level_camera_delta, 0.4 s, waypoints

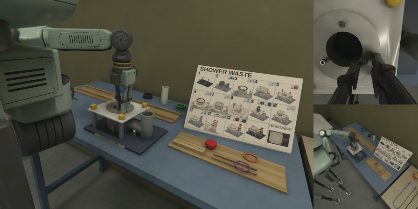R -114 282 656, 0 100 0, 85 0 -53, 20. Base. Camera 1252, 3 37 93, 100 -7 0

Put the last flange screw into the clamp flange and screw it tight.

R506500499500395500500 B500500500
